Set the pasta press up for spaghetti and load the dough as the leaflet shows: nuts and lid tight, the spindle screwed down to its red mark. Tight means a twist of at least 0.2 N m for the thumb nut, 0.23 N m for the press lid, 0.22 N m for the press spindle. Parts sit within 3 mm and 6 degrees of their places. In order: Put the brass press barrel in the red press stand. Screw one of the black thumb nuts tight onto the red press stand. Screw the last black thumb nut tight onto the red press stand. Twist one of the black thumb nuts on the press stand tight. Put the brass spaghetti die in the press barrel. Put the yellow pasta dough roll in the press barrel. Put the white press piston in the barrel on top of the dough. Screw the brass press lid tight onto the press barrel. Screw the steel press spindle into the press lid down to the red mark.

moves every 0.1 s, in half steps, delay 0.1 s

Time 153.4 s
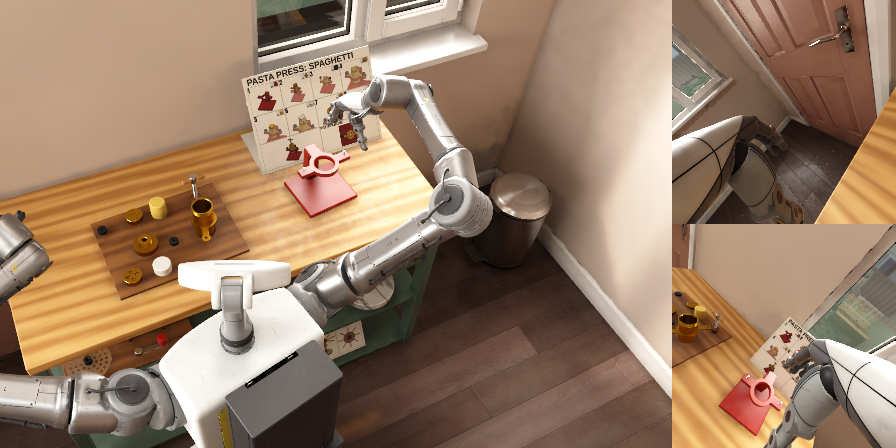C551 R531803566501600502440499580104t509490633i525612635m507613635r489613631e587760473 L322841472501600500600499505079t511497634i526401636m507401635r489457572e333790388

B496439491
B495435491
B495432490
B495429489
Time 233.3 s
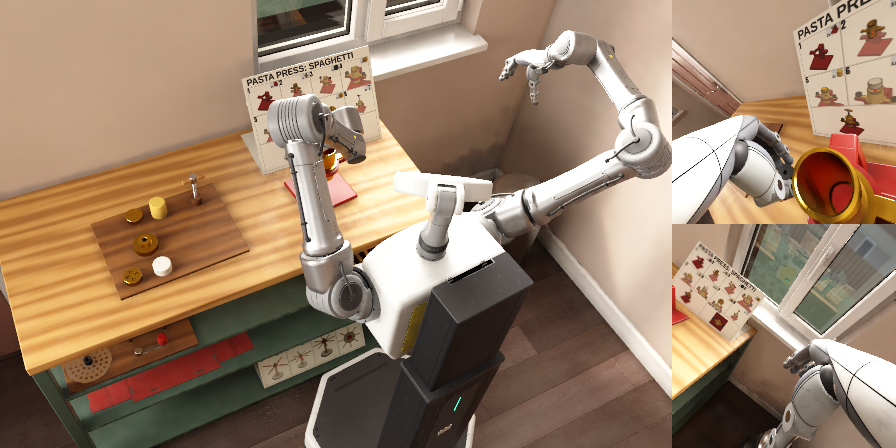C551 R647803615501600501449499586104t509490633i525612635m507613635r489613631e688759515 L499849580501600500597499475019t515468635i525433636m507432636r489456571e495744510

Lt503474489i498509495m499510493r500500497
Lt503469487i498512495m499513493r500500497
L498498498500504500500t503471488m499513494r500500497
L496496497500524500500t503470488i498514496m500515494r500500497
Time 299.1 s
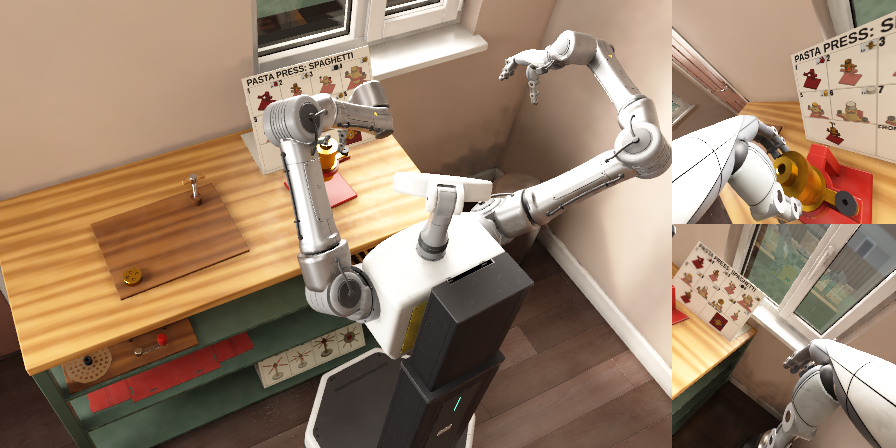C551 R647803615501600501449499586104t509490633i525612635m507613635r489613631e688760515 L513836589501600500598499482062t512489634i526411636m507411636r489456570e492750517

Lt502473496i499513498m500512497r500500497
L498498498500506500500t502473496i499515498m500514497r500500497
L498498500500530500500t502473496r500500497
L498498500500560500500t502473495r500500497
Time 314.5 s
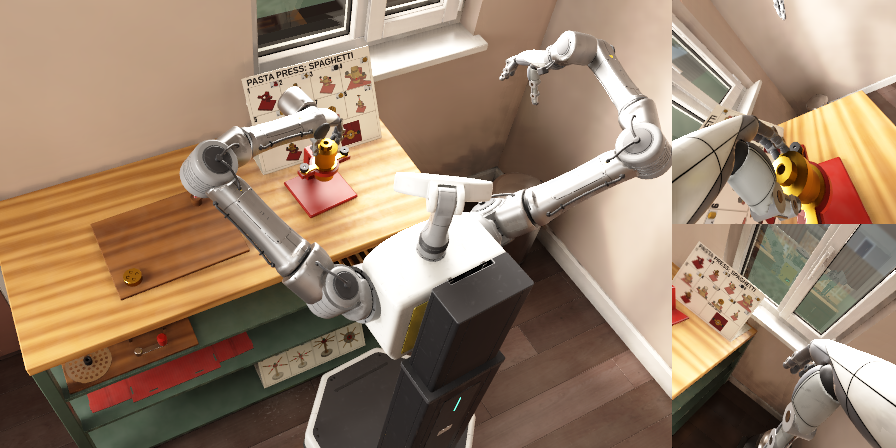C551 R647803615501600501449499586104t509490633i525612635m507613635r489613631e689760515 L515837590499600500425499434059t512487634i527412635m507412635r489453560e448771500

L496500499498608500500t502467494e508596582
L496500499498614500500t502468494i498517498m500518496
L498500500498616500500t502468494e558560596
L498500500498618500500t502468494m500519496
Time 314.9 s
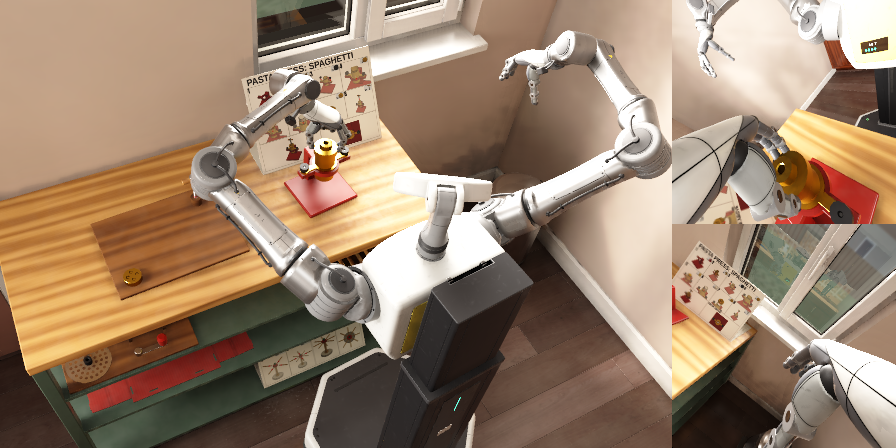C551 R647803615501600501450499586104t509490633i525612635m507613635r489613631e688760515 L515837589499600501401499517059t512487634i526411635m507411635r489453560e450793519

L498500500498614500500t502468494i498518498e586532586
L498500500500596502500t502468494
L497502495499572504500t502469494
L493502491497542504500t501470494i499520498m501515496
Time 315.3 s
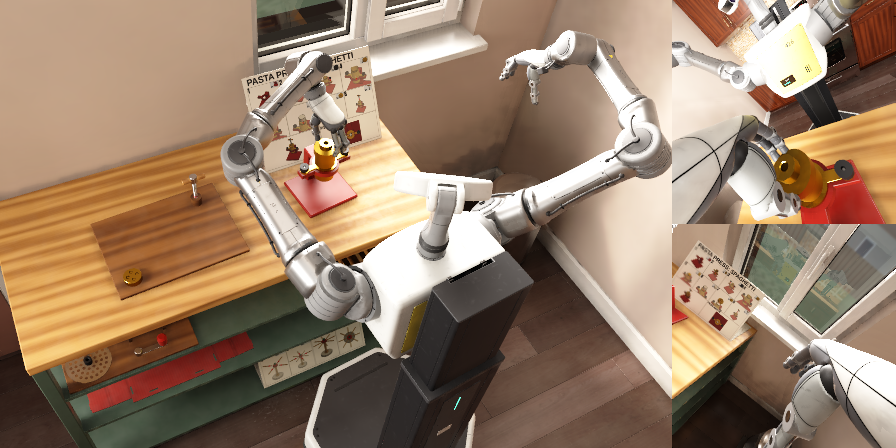C551 R648804615501600501450499586104t509490633i525612635m507613635r489613631e688760515 L516837590501600501433499574057t513486634i524410635m505415635r489453560e465798533

L489502490497520504500t501469494
L487502490t502468494i500517498
Lt502469494
Lt502469494
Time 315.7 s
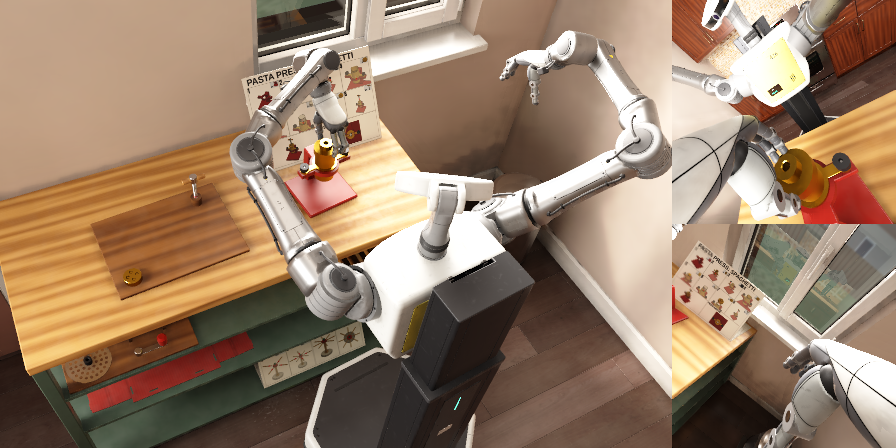C551 R648803615501600501450499586104t509490633i525612635m507613635r489613631e688759514 L517837589500600500439500579056t513486634i524411636m505416635r489453560e467798535

Lt502469494
Lt501478497i501512499m501509498
Lt500493500i500504500m500503500
L487500490t500501500i500499500m500499500
L487498492
Lt500499500i500499500m501500500
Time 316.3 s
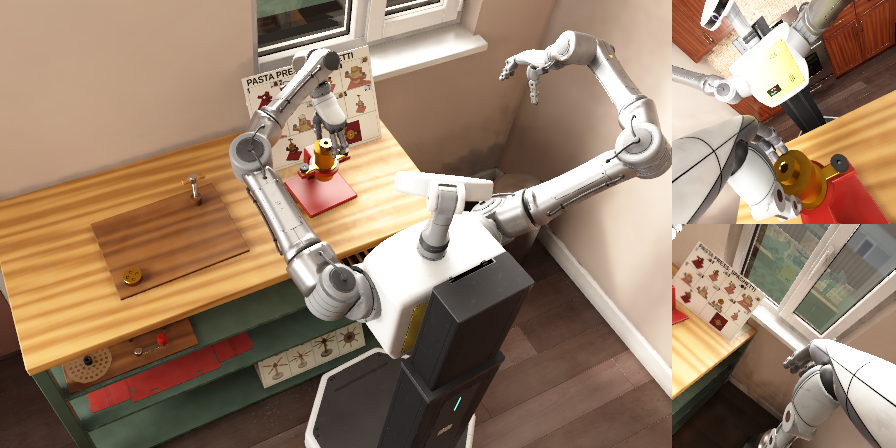C551 R647803615501600501449499586104t509490633i525612635m507613635r489613631e688760515 L515837589500600500439500579063t512489634i523409636m503412635r489453560e467798534

L495496495t500499500
L498494498t500502500i500498500m501501499
L498490498t499506499i501493500m502497499r500502504
L498482498t499509499i501488499m503492499r500501505
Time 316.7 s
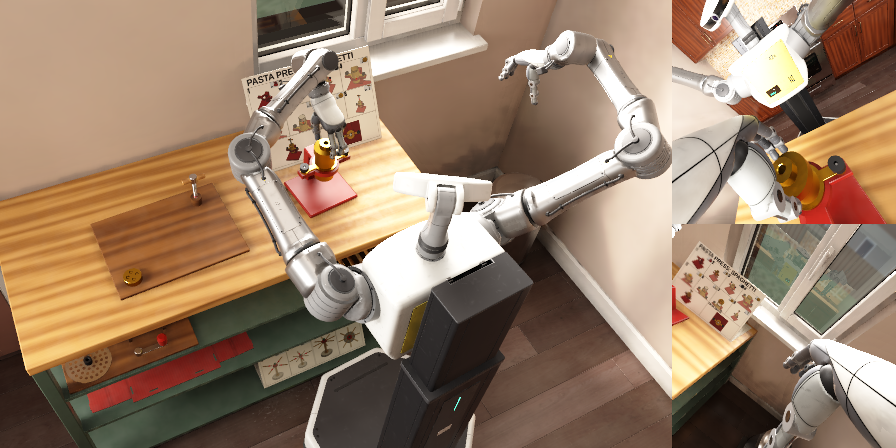C551 R647803615501600501449499586104t509490633i525612635m507613635r489613631e688760515 L515836588499600500440499580068t512491634i524406636m504409635r489454561e467798534

L498464498t499507500i501492500m503490500r500501506e512478500
L495452495502498500500t499503500i501497500m501494500r500501506e510470498
L475460492502490500500i501502500r500501505e492478487
L447476488500476500500t500499500i501503500m500501500r500502504e466492473
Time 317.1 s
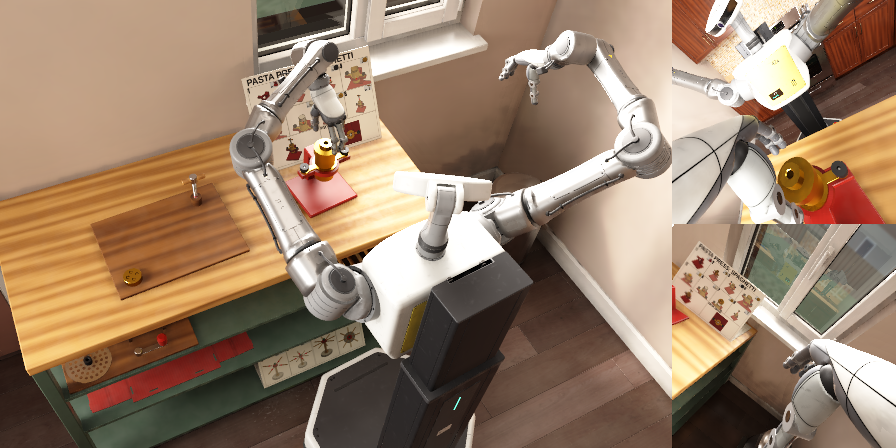C551 R647803615501600501449499586104t509490633i525612635m507613635r489613631e688760515 L514829588499600501439499579082t511498634i525398635m507400635r489455568e468794534

L420492484500450498500i500503500r500501502e431498451
L404504481500424498500i500502500e406500423
L398510479500408500500e399500404
L400510479500402500500e407498393
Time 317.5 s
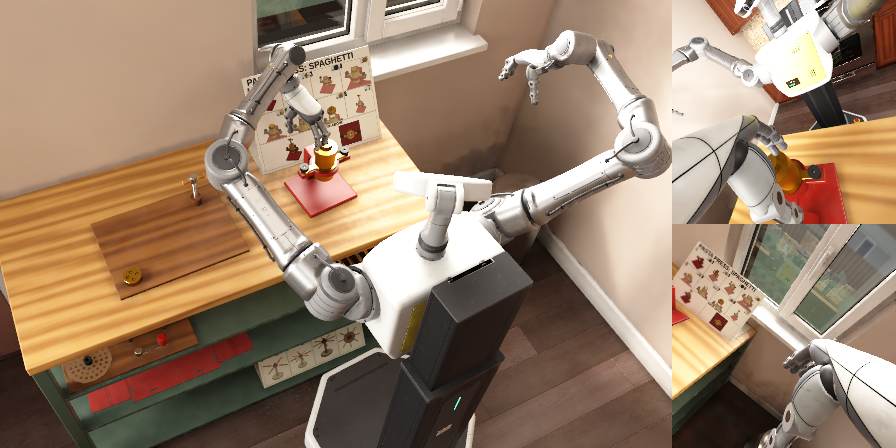C551 R647803615501600501449499586104t509490633i525612635m507613635r489613631e688760515 L494829586498600500408498539080t511497634i525401635m507401635r489457571e449792517

L404512481500400498500e418494386
L407514484502400498500e430490384
L411516485502402500500e445486384
L412518483502402500500e458484389
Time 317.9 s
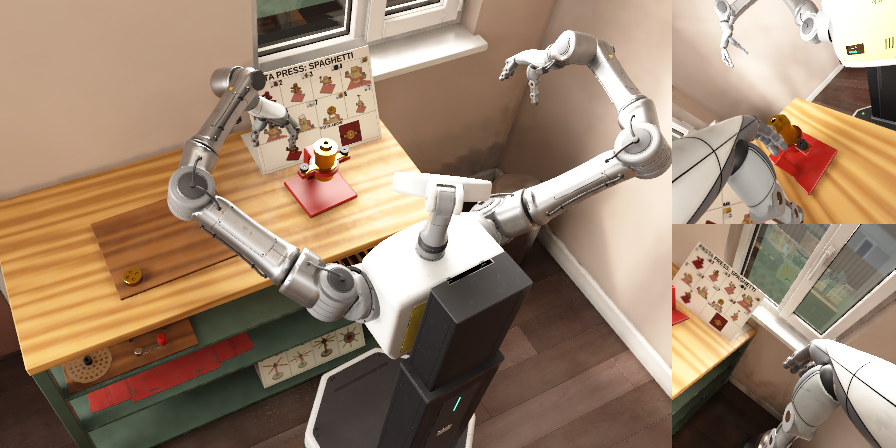C551 R647803615501600501449499586104t509490633i525612635m507613635r489613631e689760515 L477831584499600499403498476079t511497634i525402635m507401635r489457571e437791499

L412518483502400500500e470480392
L412518483502400500500e480476402
L412518483504402501500e489476413
L410520482504402501500e497476429
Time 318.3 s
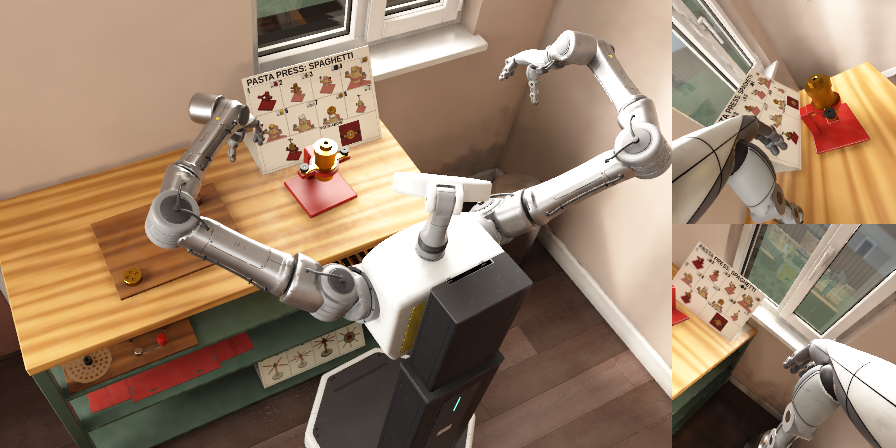C551 R647803615501600501449499586104t509490633i525612635m507613635r489613631e689760515 L455836581500600498452498412079t511497634i525402635m507401635r489457571e430785472

L406522482502400500500e498484445
L403522483502402502500
L403524483502408502500
L407522484502420502500
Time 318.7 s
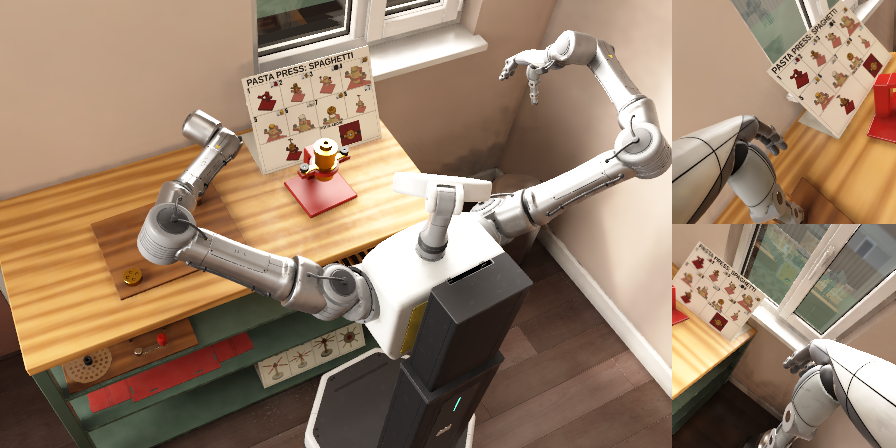C551 R647803615501600501449499586104t509490633i525612635m507613635r489613631e689760515 L434841577502600498521498402079t511497634i525402635m507401635r489457571e429783464

L423518484502448502500
L443514487501474504500
L469508491
L488502496500498502500
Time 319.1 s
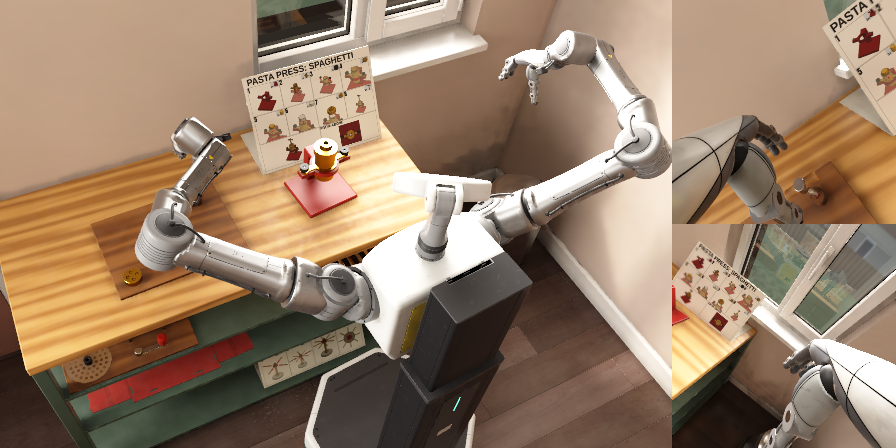C551 R647803615501600501449499586104t509490633i525612635m507613635r489613631e689760515 L421844575501600499545499410079t511497634i525402635m507401635r489457571e428785462

hold
hold
hold
hold
hold
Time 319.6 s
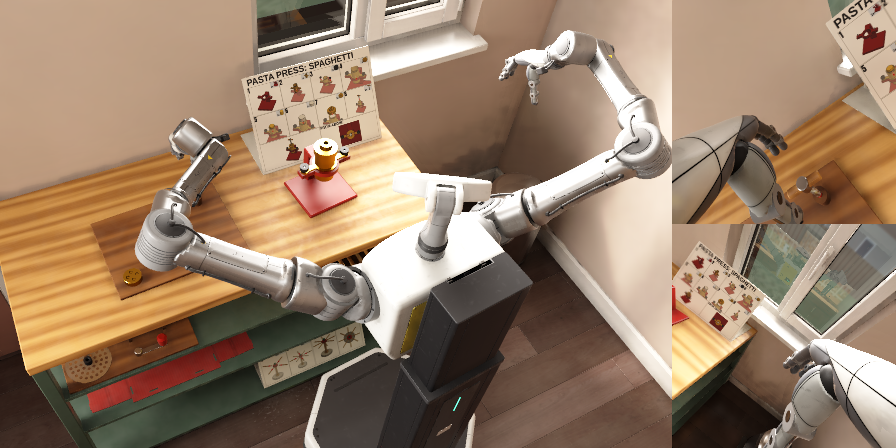C551 R647803615501600501449499586104t509490633i525612635m507613635r489613631e689760515 L421845575501600499545499410079t511497634i525402635m507401635r489457571e428785462

hold
L502498498
L502498500
hold
L500498498
hold
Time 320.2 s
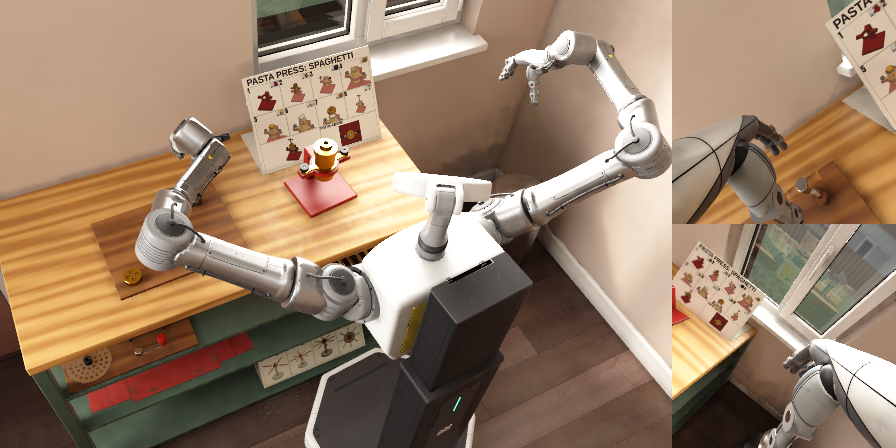C551 R647803615501600501449499586104t509490633i525612635m507613635r489613631e689760515 L421844575501600499545499410079t511497634i525402635m507401635r489457571e428785463

Lt500499500i500501500
L501510496500498500500t501495500i500504500m500504500
L503528494t501492500i500508500m500508500e498506500
L503544492500498500500t502490500i500510500m500510500e497510504
L501548494t502489500i500511500m500511500
L501544496t502490500i500506500m500511500
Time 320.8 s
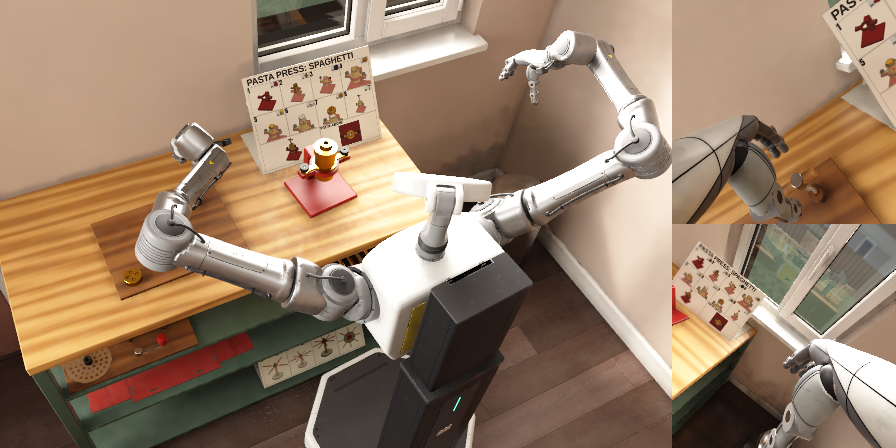C551 R647803615501600501449499586104t509490633i525612635m507613635r489613631e689760515 L422850575500600499546499411064t512489634i525409635m507409635r489457571e428787463

L500536498t500497500i500505500m500505500
L500522498t500498500i500504500m500504500
L500510498t500501500i500501500m500500501
Lt500492499i500504499m500504499r500500499
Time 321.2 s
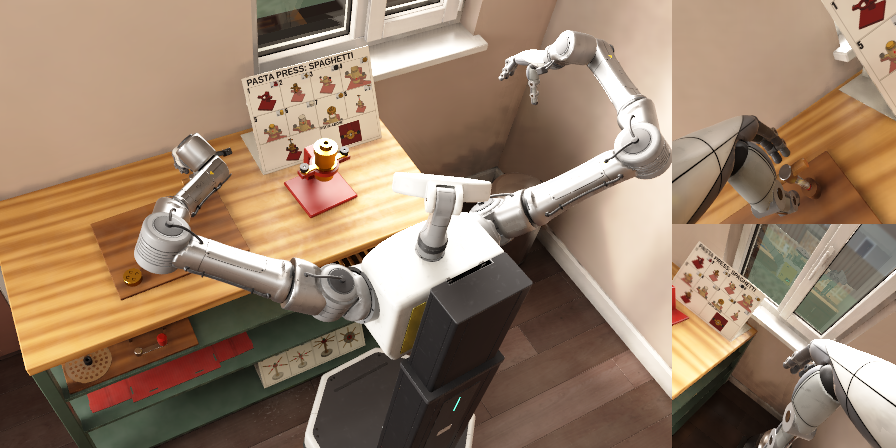C551 R647803615501600501449499586104t509490633i525612635m507613635r489613631e689760515 L421858575501600499546499411048t513482634i525417635m507418635r489457571e427790464

Lt500500501i500501500m500501500r500500501
Lt500498500i500501500m500502500r500500501
Lt500490498i500506499m500505499r500500499
Lt500499500i500499500m500500501r499500500
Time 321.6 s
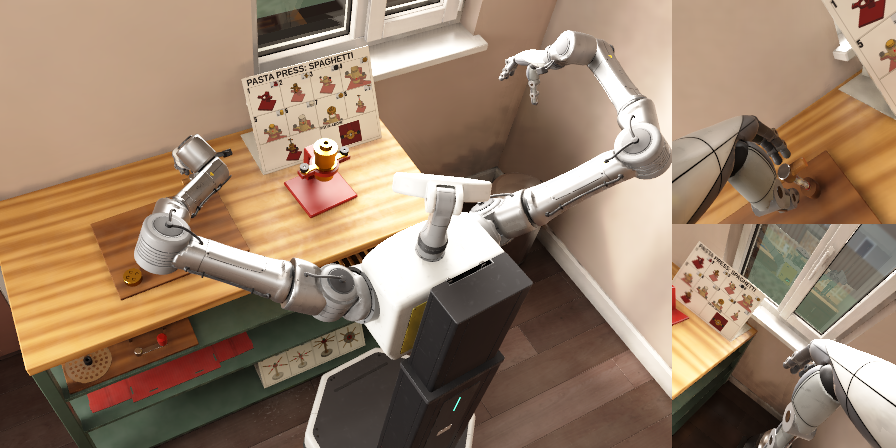C551 R647803615501600501449499586104t509490633i525612635m507613635r489613631e688760515 L422858575501600499546499411042t514479634i525420635m507421635r489457571e426790464

Lt500499501i500502501m500502501r500500501
Lt500499501i500503501m500504501r500500501
Lt501493500i500509500m500509499
Lt502490500i500510500m500510500
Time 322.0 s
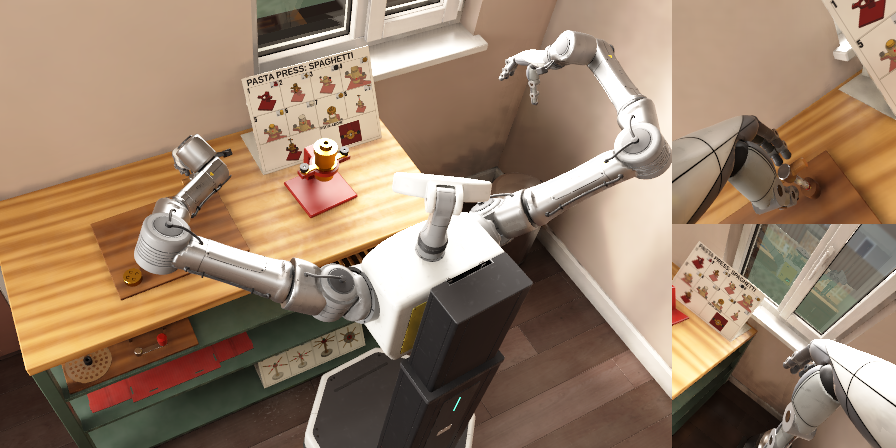C551 R647803615501600501449499586104t509490633i525612635m507613635r489613631e689760515 L422858575501600499546499411036t514475634i525423636m507424636r489457572e426790464

Lt502490500i500511500m500511500
Lt501491500i500505500m500505500
Lt500503500i500505500m500501499
Lt500496498i500502499m500504498
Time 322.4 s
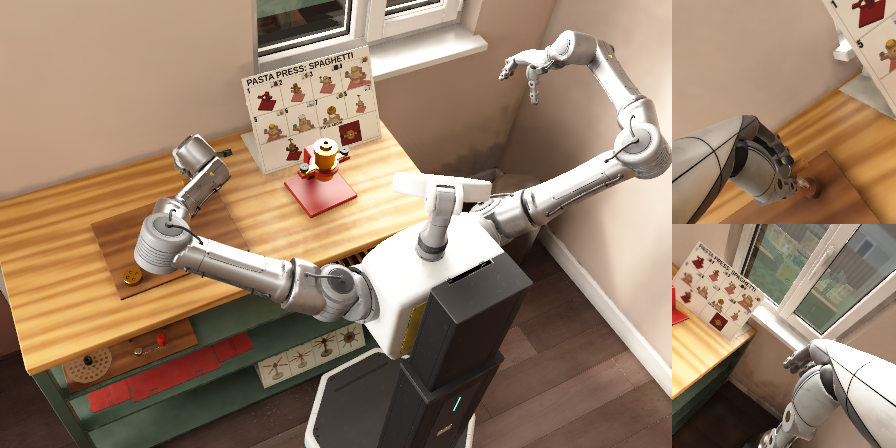C551 R647803615501600501449499586104t509490633i525612635m507613635r489613631e689760515 L422858575501600499546499411016t516466635i526434636m507434636r489457572e426790464

Lt501490497i499506498m500508497r500500497
Lt502483495i499506498m499508497
L500496498t501487497i499504499m499506498r500500497
L501494496t501488497r500500497
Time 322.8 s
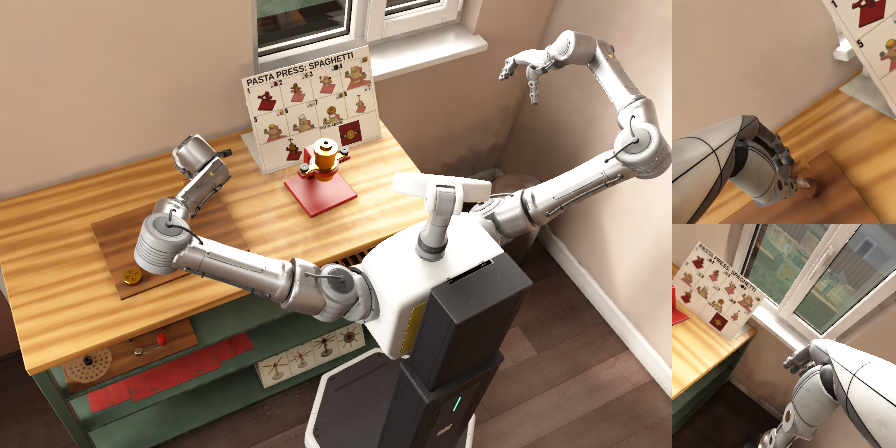C551 R647803615501600501449499586104t509490633i525612635m507613635r489613631e688760515 L421858575501600499546499411014t516466634i526436635m507435635r489457569e426790464

L501476496t501488497r500500497
L502450498t501489497i499505498m500507497r500500497
L514434500t501488496i499506498r500499497
L532432503t501488496r500499497
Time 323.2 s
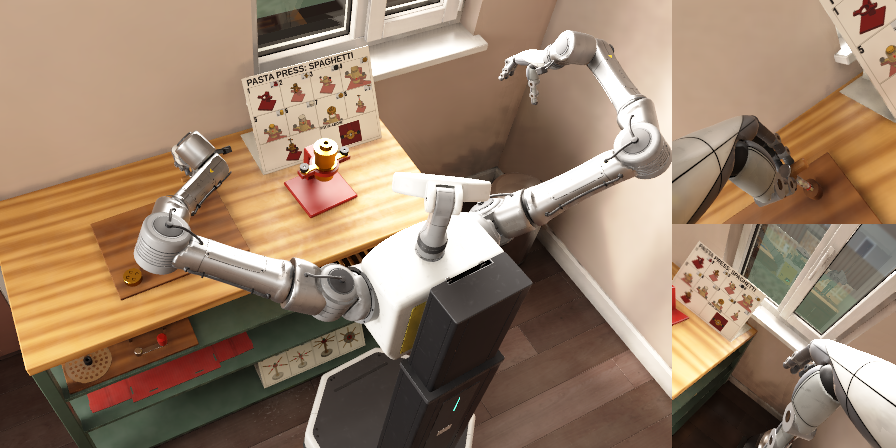C551 R647803615501600501449499586104t509490633i525612635m507613635r489613631e688760515 L421854575501600499546499411015t516466634i525435636m506434636r489456566e427788463

L556432506t501486496m500508497r500499497e514464512
L579428512500498500500t501484495i499507497m500509496r500499497e519458523
L593426514t501484495e522458530
L599430515500498500500t501484495r500499499e525460536
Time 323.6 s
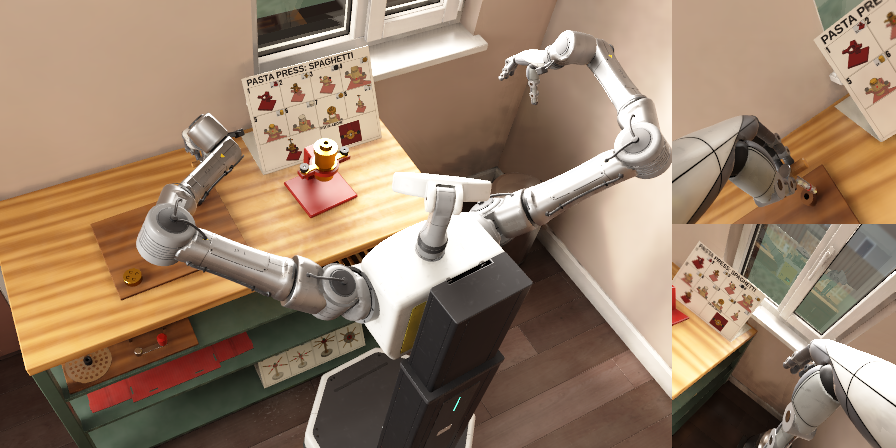C551 R647803615501600501449499586104t509490633i525612635m507613635r489613631e689760515 L435837577501600499547499412014t516465634i526436635m507435636r489455561e431779466

L601434515500496500500t501484495r500499499e528458541
L601438515t501484495e532456545
L601440515498496500500t501484495e535456548
L603442514t501484495e541454549
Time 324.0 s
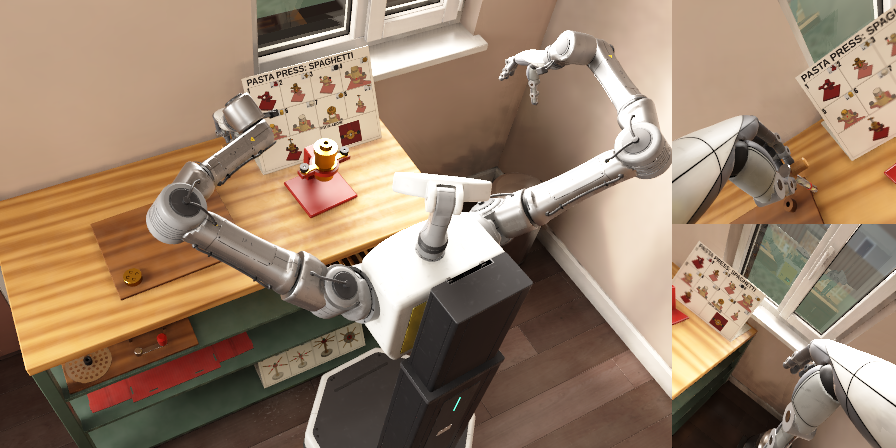C551 R647803615501600501450499586104t509490633i525612635m507613635r489613631e689760515 L454825580500600500548500412014t516465634i526436635m507435636r489454560e436772472

L605444514500498500500t501484495e545454549
L605444512500496500500t501484495i499507498e549454550
L605444512t501484495e555454551
L607446512500498498500t501484495e561456550
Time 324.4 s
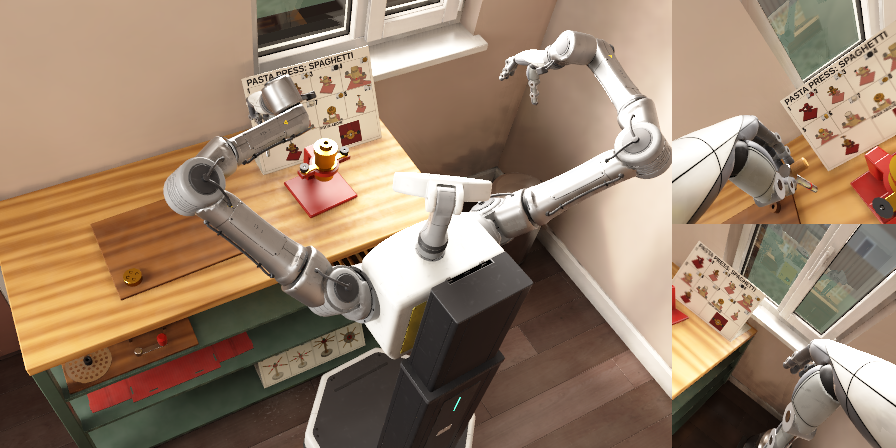C551 R647803615501600501450499586104t509490633i525612635m507613635r489613631e689760515 L479812584500600499551499414014t516465634i526436635m507435636r489454560e448760484

L607448514500498498500t501484495e565456550
L607452514500498500500t501484495e571460551
L601460513500498500500t501484495e569466549
L593474512t501484495e564474544
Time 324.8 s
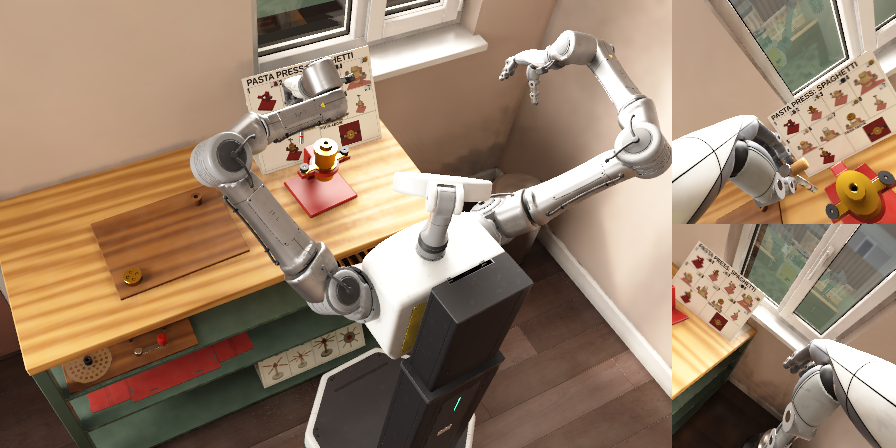C551 R647803615501600501450499586104t509490633i525612635m507613635r489613631e688760515 L502802587500600499553499415014t516465634i526436635m507435636r489454560e462751494

L566492508t501484495
L532512501t501484495
L507516497t501484495
L499510496t501484495
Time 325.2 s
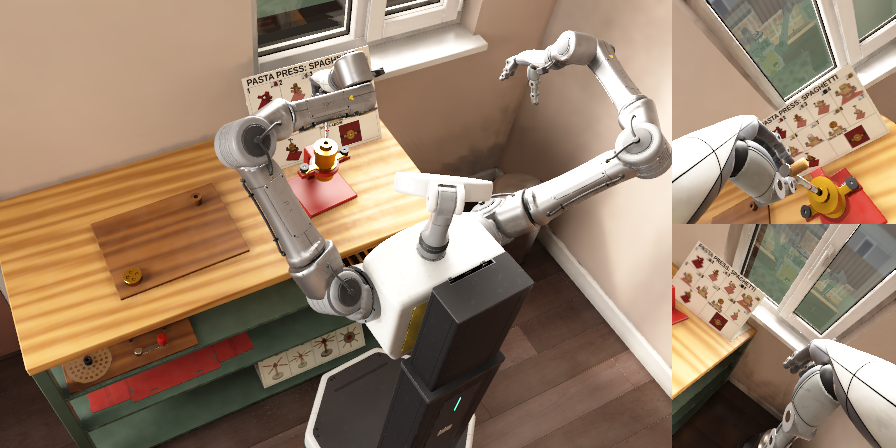C551 R648803615501600501450499586104t509490633i525612635m507613635r489613631e688760515 L514801589500600499553499415014t516465634i526436635m507435636r489454560e468749498

Lt501484495
Lt501484495
Lt501484495
Lt501484495
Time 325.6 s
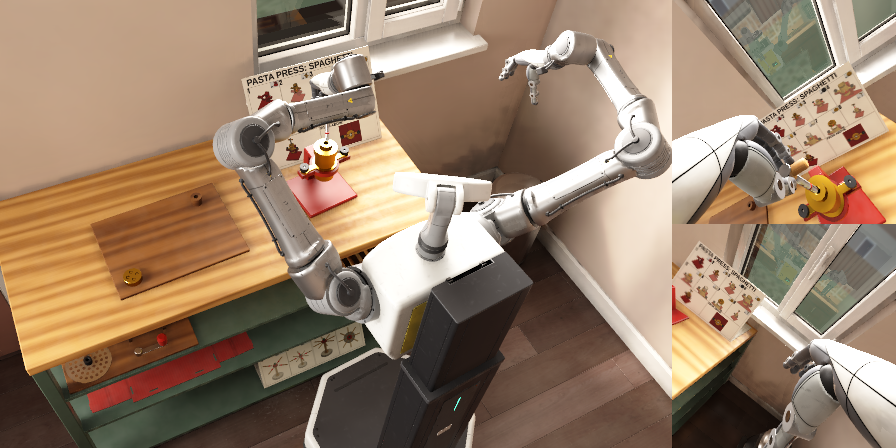C551 R647803615501600501449499586104t509490633i525612635m507613635r489613631e688760515 L514803589501600499553499415014t516465634i526436635m507435636r489454560e468750499

L498498498t501484495
Lt501484495
Lt501484495
L499498496t501484495
Lt501484495
Lt501484495
Lt501484495
Lt501484495
L498500498500498500500t501484495
L496508497500492500500t501484495
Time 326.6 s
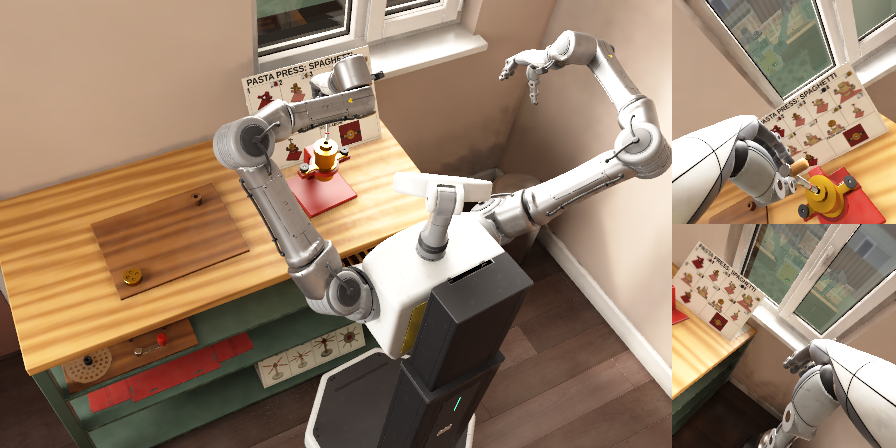C551 R647803615501600501449499586104t509490633i525612635m507613635r489613631e688760515 L514803589501600499553499415014t516465634i526436635m507435636r489454560e468750499

L496518499500490500500t501484495
L496518499t501484495
L498514498t501484495
L501510496t501484495
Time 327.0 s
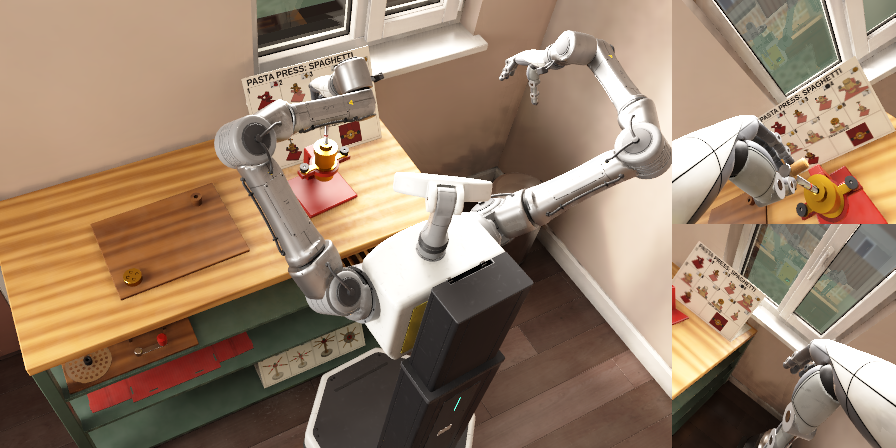C551 R647803615501600501449499586104t509490633i525612635m507613635r489613631e688760515 L513807590501600499557499418014t516465634i526436635m507435636r489454560e468751500

L503506496t502484495
L504504499t502484495
L504502499500504500500t502484495
L498502498500524500500t502483495i498506498
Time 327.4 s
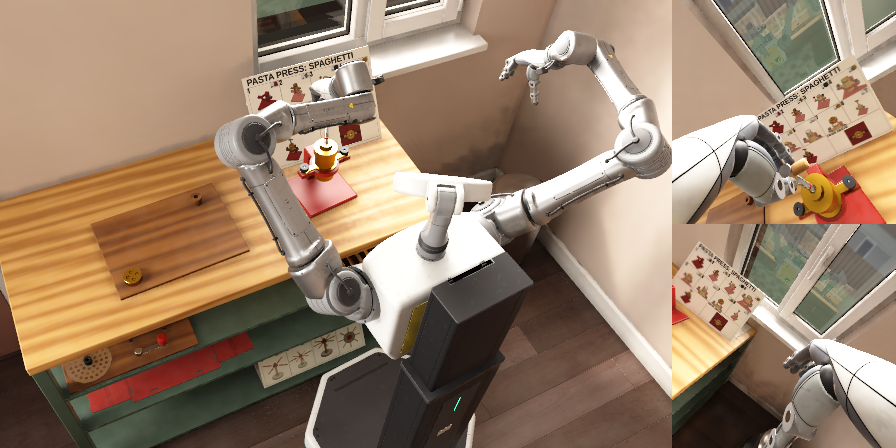C551 R647803615501600501450499586104t509490633i525612635m507613635r489613631e688760515 L514808590501600499557499418014t516466634i526436635m507435635r489454560e468751501

L498502498500550500500t502483495
L498502498500574498500t502483495m499508497e439538479
L498502498500586498500t502483495
L498502498500578498500t502483495
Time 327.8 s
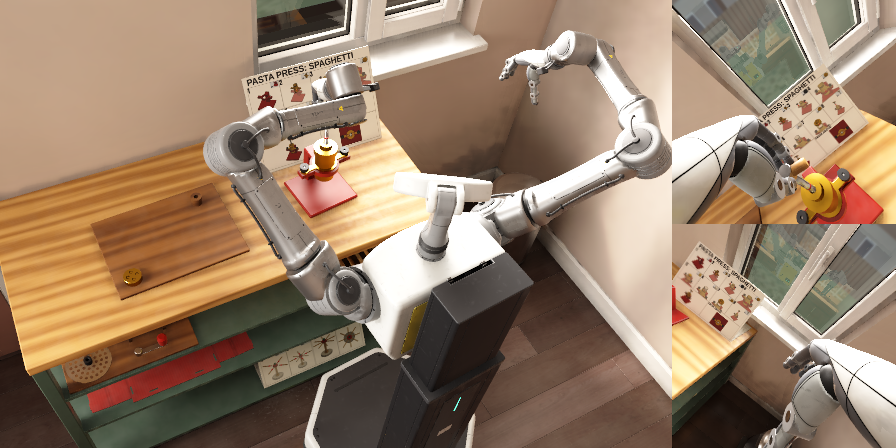C551 R647803615501600501449499586104t509490633i525612635m507613635r489613631e688760515 L514809590500600499528499404014t516466634i525436635m507435635r489454560e460756498

L498502498502560498500t502483494
L498502498500534498500t502483494
L498502498500514500500t501483494
Lt501483495
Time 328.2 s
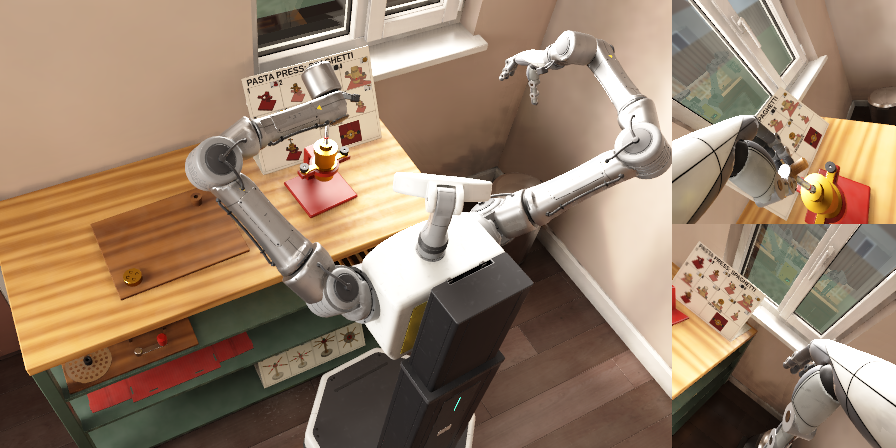C551 R647803615501600501449499586104t509490633i525612635m507613635r489613631e689760515 L515809590500600499484499401014t516466634i525436635m506436635r489454560e451763496

Lt501483495
Lt501483495
Lt501483495
Lt501488497i499505499m500505498
Lt500496499i500501499m500502499
L498500498t500501500i500499500m500499500
hold
L498498500i500499500m500499500
L502498502t500500499i500499500m500499500
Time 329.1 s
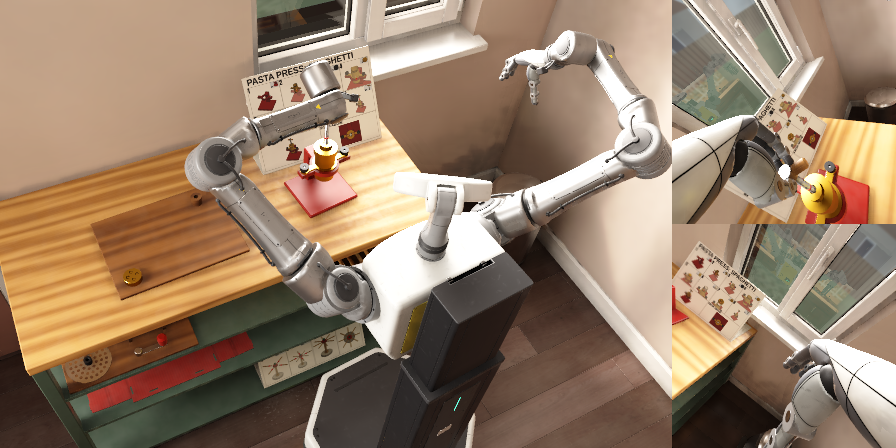C551 R647803615501600501449499586104t509490633i525612635m507613635r489613631e688760515 L515809590500600499483499401017t516468634i525435635m506435635r489454560e451764496

L505500507t500502500i500496500m500496500
L506502513t499506499i500492500m500491500r500501504
L504502515t499508499i500489500m500489500r500501506
L498502514t498510499i500488500m500488500r500501507e507500509
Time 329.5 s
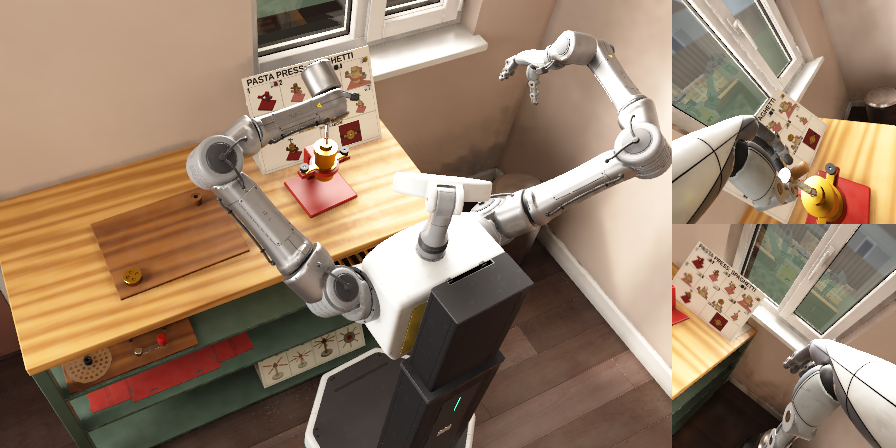C551 R647803615501600501449499586104t509490633i525612635m507613635r489613631e688760515 L515809592500600499483499401032t514477634i525429635m506428635r489455562e453764499

L488500512t498511499i500488500m500489500r500501506
L477498519t498512499i500489500m500489500r500501505
L474498526t498512499i500489500m500489500r500501503
L484500540500494500500t499505500i500491500m500491500
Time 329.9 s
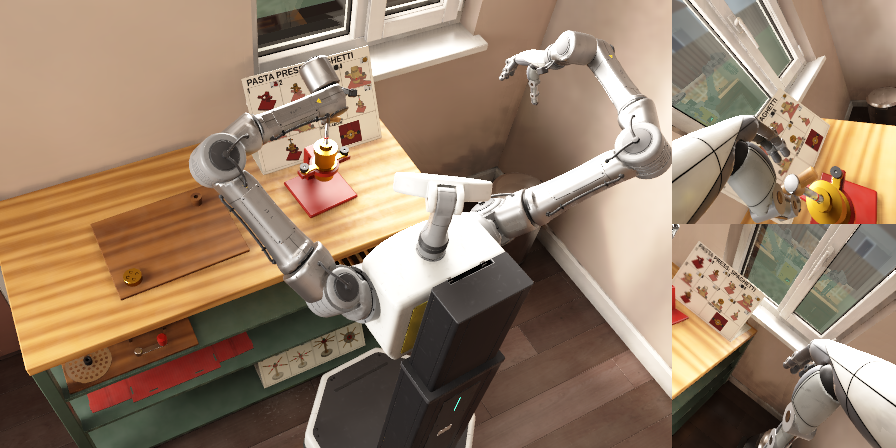C551 R647803615501600501450499586104t509490633i525612635m507613635r489613631e688760515 L512809597500600499483499401062t512491633i525414635m506413635r489456570e453765501

L499500548500490500500t500499501
L520502543502488500500t501494501
L536502532502486500500t501493501e537490534
L543500509502486500500t501492501r500500501e535482521
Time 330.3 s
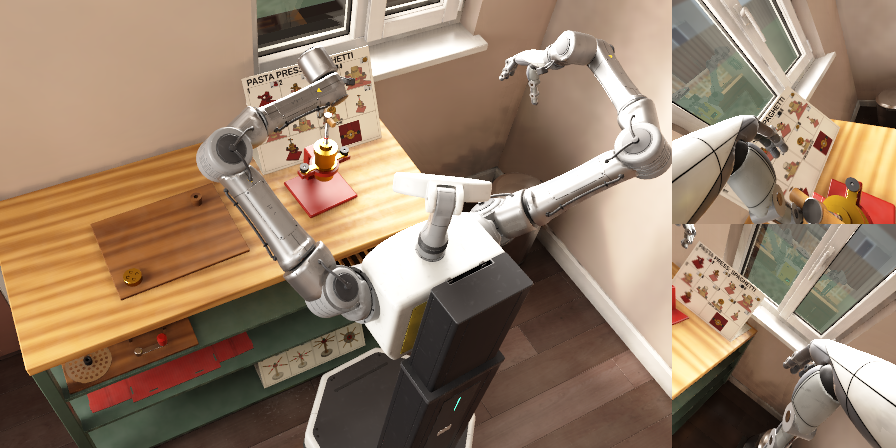C551 R647803615501600501449499586104t509490633i525612635m507613635r489613631e688760515 L513810605500600498489498401074t511497633i525407635m506406635r489456571e457766507

L545498485502488500500t501494501e525480506
L534500461502488500500
L518498448502486500500
L494498446500486500500
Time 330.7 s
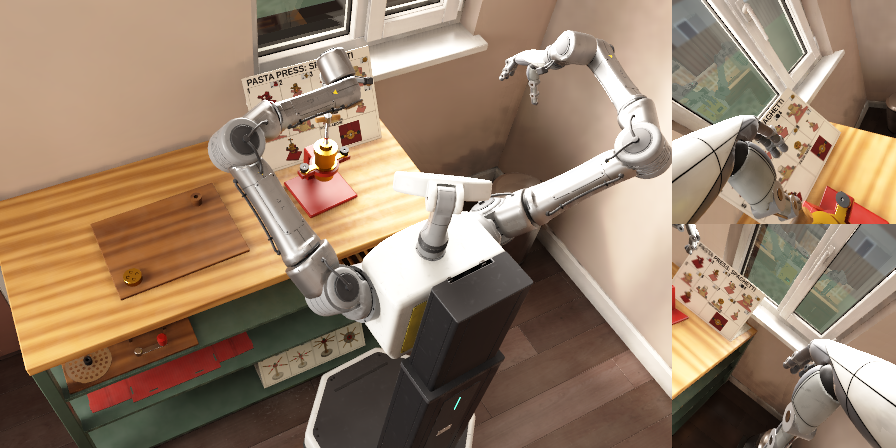C551 R647803615501600501449499586104t509490633i525612635m507613635r489613631e688760515 L521810604500600499498499400065t512487635i525406635m506406635r489456572e462761508

L475498452500488500500t499504499
L454500467500488500500t499507499
L444500483498488500500t499508499
L442500507498488500500t499508499e489504490
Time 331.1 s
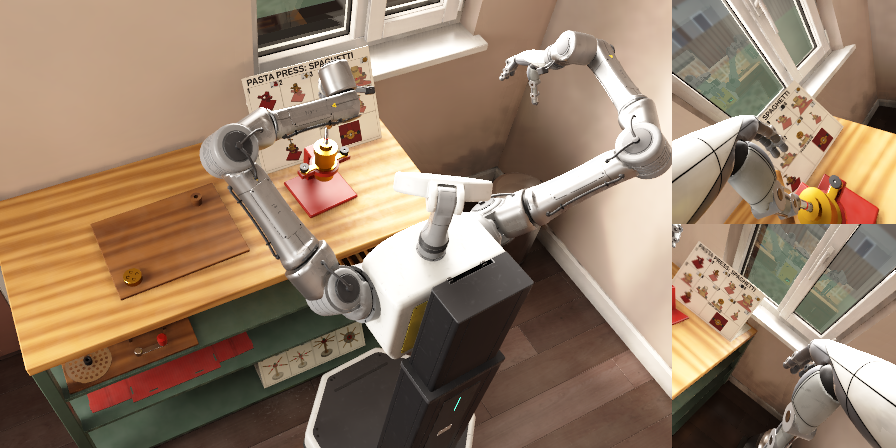C551 R648803615501600501450499586104t509490633i525612635m507613635r489613631e688760515 L517810595500600500507500400064t513486634i525406635m506406635r489456572e458760501

L453500529500488500500t499504500
L475500545500488500500
L495502550500488500500
L516502543500486500500t501495500
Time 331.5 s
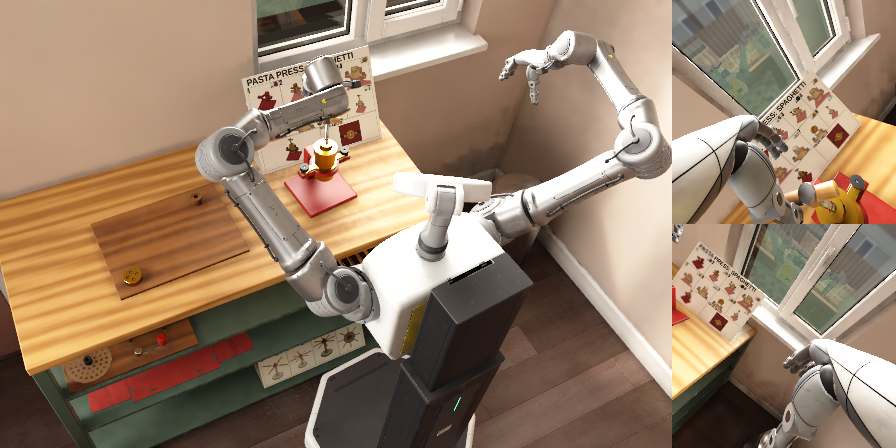C551 R647803615501600501449499586104t509490633i525612635m507613635r489613631e688760515 L507810600501600499517499401075t511498633i525406635m506406635r489456572e458761502

L534500529502486502500t501494500
L545498509502488502500t501493500
L548498487502488500500t501495501
L538498463502486500500e521478495
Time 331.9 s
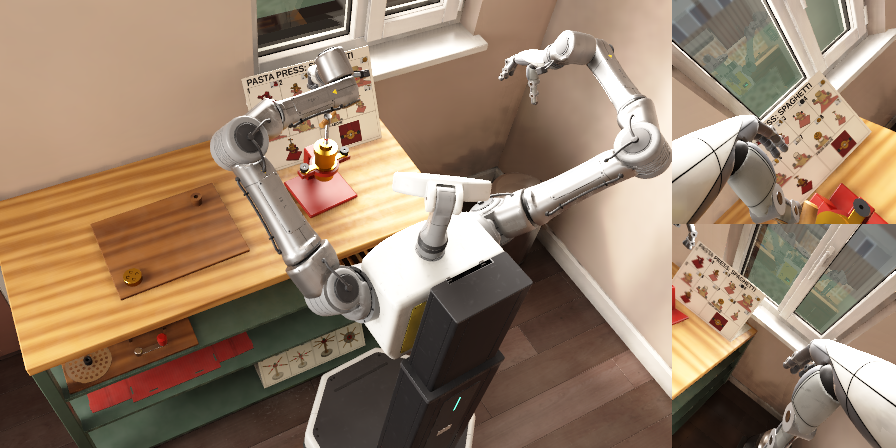C551 R647803615501600501449499586104t509490633i525612635m507613635r489613631e688760515 L513811607500600498526498403069t512491633i525406635m506406635r489456572e465760510

L520498448502486500500e509476481
L496498445502488500500t499503500e492482473
L477500448500488500500t499506500e482490469
L457500461498488500500t499507500e478496472
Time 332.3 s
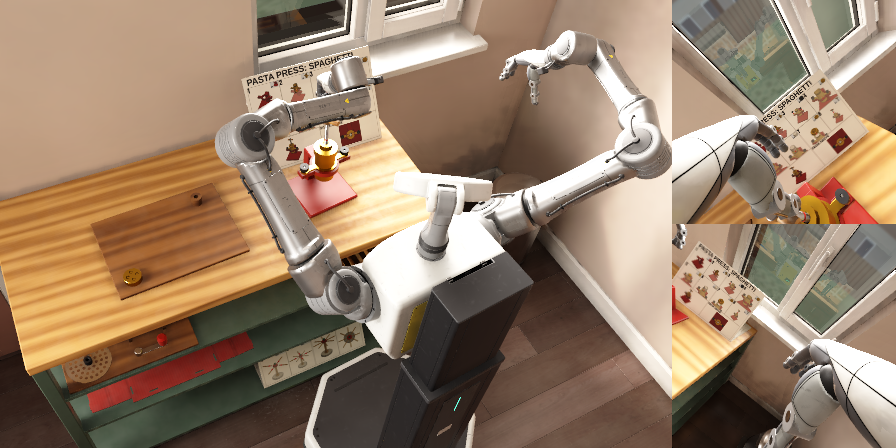C551 R648803615501600501450499586104t509490633i525612635m507613635r489613631e688760515 L517811599500600500535500406063t513486634i525406635m506406635r489456572e466756506

L446502480498488500500t499507499e477504478
L445500504498488500500t499505499e485508494
L450500523500488500500e497510510
L468500540500488500500t500498500
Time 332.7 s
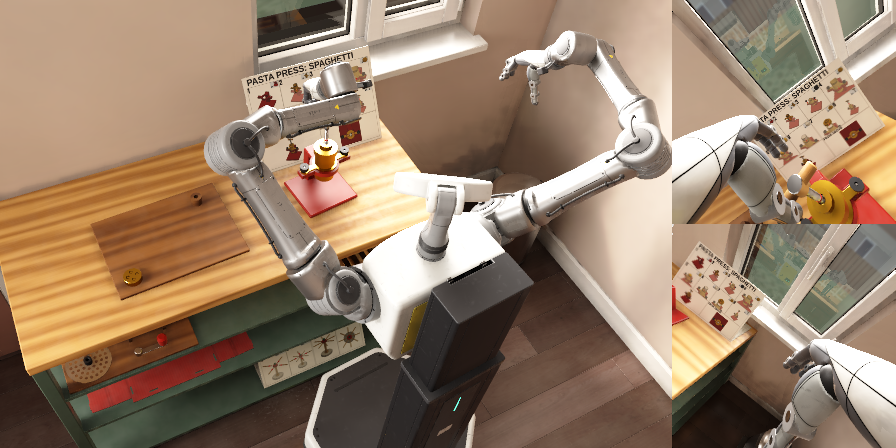C551 R647803615501600501450499586104t509490633i525612635m507613635r489613631e688760515 L506811595501600499545499411074t511497633i525406635m506406635r489456572e462756501

L489500547500488500500t501497500
L514498543500488500500t501495500
L532498531502486502500t501494500
L545498511502486502500t501494501
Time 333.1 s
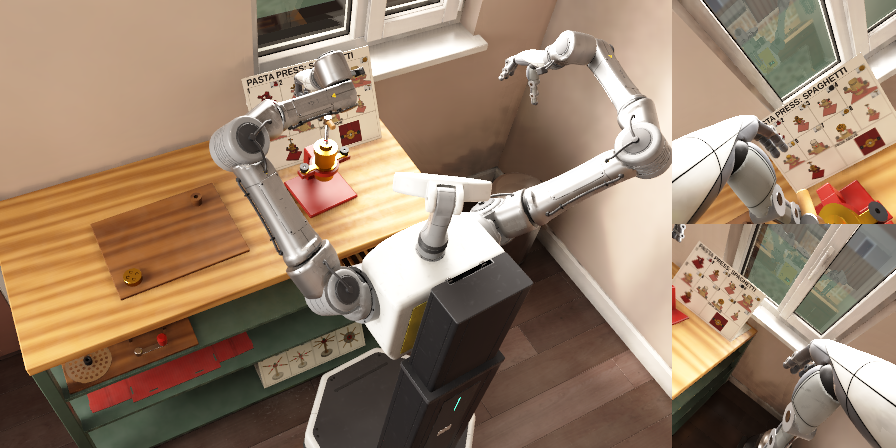C551 R647803615501600501449499586104t509490633i525612635m507613635r489613631e688760515 L504812603501600498552498414073t511496633i525406635m506406635r489456572e466757507

L548498489502488500500
L540498466502488500500
L524500449502486500500t500503500e514478486
L502500444500486500500t499505500e502478474
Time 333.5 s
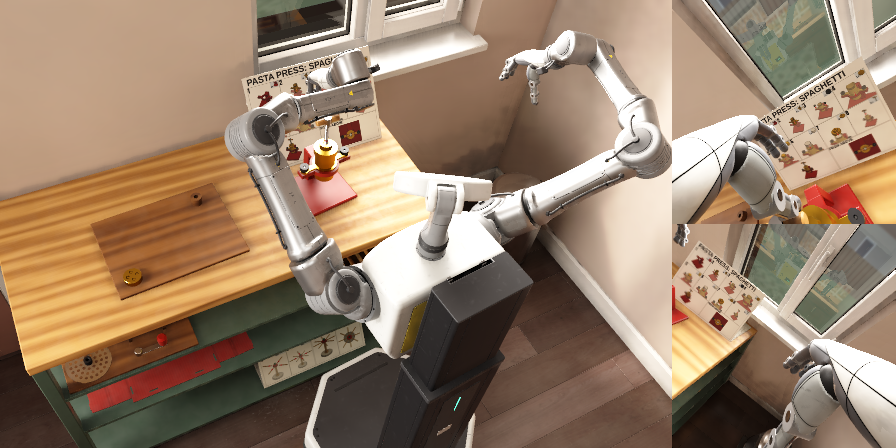C551 R648803615501600501449499586104t509490633i525612635m507613635r489613631e688760515 L513812603501600499559499420064t512487634i525406635m506406635r489456572e472755511

L482500445500488500500t499507500
L462500458498488500500t499507500
L447500476498488500500t499506499
L443500500498488500500
